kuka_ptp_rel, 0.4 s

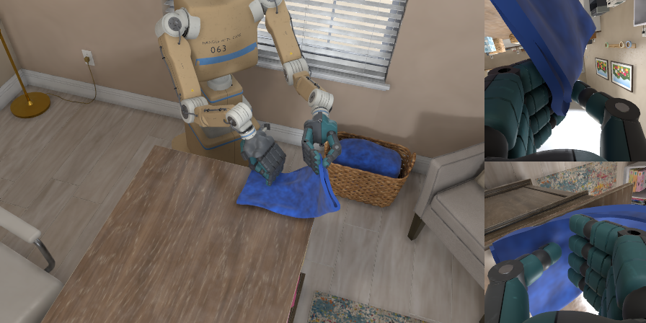R joints 50 11 81 24 -94 -14, 737 -126 821, 45 27 -85, 72 44 53, 9, tips 0 -19 180, 43 16 183, 14 16 183, -14 16 183, -43 16 183. L joints 65 4 56 37 -36 -123, 902 -33 1004, 83 -53 -17, 55 82 15, 1, tips 0 17 181, 43 -9 184, 14 -10 184, -14 -10 184, -43 -9 184. Torso joints 366. Camera 1728 -751 2145, -61 31 -73, 45 89 0

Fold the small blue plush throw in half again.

R: GRIP(10.5)
L: PTP_REL {A1 -0.12, A2 -0.54, A3 2.07, A4 2.29, A5 -2.92, A6 -9.14}
L: GRIP(0.0)
